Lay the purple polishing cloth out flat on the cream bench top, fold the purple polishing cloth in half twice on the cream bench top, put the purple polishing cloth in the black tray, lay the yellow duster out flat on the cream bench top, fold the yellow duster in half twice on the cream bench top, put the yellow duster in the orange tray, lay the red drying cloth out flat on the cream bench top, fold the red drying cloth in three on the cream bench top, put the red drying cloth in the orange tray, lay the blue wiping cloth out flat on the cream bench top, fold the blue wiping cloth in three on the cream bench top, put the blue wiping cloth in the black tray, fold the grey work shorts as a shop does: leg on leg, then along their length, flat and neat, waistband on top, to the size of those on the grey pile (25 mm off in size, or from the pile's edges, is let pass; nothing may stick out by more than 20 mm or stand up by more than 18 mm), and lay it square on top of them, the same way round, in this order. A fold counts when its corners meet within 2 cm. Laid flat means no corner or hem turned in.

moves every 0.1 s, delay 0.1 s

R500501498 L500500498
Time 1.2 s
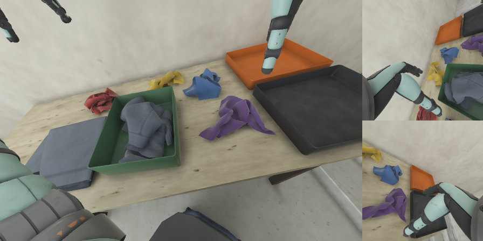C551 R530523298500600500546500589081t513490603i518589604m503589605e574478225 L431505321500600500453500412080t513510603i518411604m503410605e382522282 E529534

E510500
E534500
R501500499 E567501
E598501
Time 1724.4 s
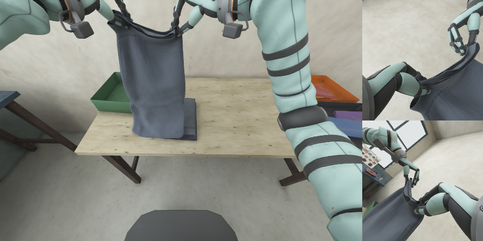C550 R497521345444575535436434539001t513529606i518544606m501542607e578560301 L464517352533570564467572439001t513471606i519458606m503457607e382531273 E500540

R505505511 L504506511
R505505511 L505506512
R505505512 L504505512
R504504512 L504504512
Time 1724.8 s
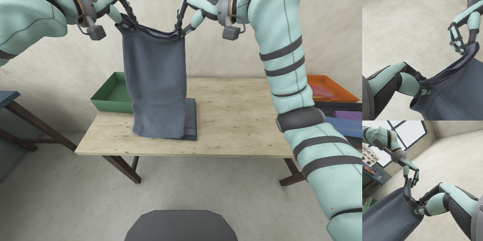C550 R499523350444575536436434539001t513529606i518544606m501542607e578561300 L466520358533570564467572439001t513471606i519458606m503457607e385534277 E500540

R503504513 L503504512
R504505513 L504504512
R504505513 L505504512
R504504513 L504504512
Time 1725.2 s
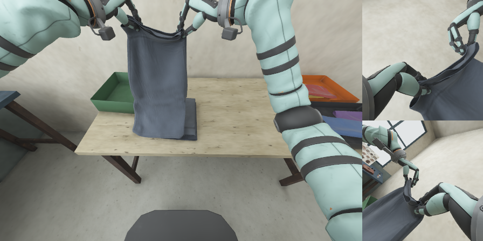C550 R500525357444575536436434539001t513529606i518544606m501542607e577562301 L467522364533570564467572439001t513471606i519458606m503457607e389536281 E500540

R504504512 L503504512
R504504512 L503504512
R505504512 L504504512
R505504512 L504504513
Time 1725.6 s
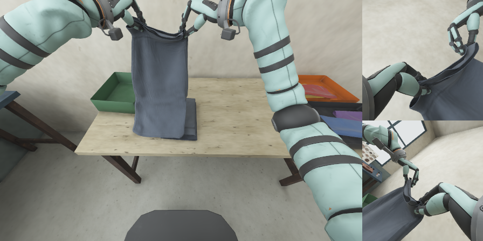C550 R502527363444575536436434539001t513529606i518544606m501542607e575562301 L469524370533570564467572439001t513471606i519458606m503457607e392537285 E500540

R504504511 L505504512
R503503509 L503503509
R502502506 L502503506
R501501502
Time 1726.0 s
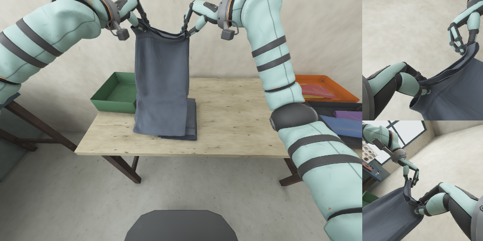C550 R503528368444575536436434539001t513529606i518544606m501542607e574561301 L470525376533570564467572439001t513471606i519458606m503457607e395538288 E500540

hold
hold
hold
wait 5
R502501500 L501500500
